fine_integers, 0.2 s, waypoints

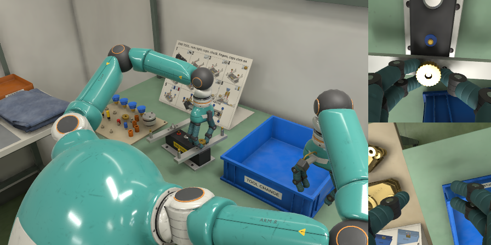R 368 -380 183, 0 0 -100, 15 99 0, 51, tips 0 -34 145, 12 34 147, -12 34 147. L 452 59 90, -3 -1 -100, 99 -12 -3, 20, tips 0 19 145, 12 -19 147, -12 -16 146. Camera -286 -602 774, 60 61 -52, 69 -72 -4
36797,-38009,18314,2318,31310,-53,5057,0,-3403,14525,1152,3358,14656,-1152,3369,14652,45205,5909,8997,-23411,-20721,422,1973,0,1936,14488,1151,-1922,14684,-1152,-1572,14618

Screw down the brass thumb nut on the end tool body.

36832,-37966,18322,2318,31313,-59,5060,0,-3403,14502,1152,3372,14651,-1151,3407,14644,45389,6026,8990,-27436,-14913,231,473,0,507,13901,1152,-409,14180,-1151,-455,14202
